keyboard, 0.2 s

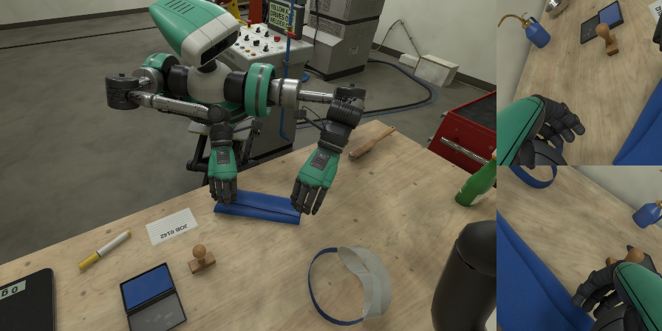R -56 577 530, 0 100 -5, 10 -5 -99, 36, tips 15 22 124, 21 73 125, 4 75 125, -12 73 122, -27 76 109. L 139 516 456, 0 100 0, 61 0 79, 54, tips 15 -12 125, 21 -81 126, 4 -81 126, -13 -82 122, -28 -84 109. Camera 624, -1 67 75, 100 1 0

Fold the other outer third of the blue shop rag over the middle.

R> f12 w1 x1 thumb 1 0 0 index 0 -1 -1 little 0 -1 0 L> x1
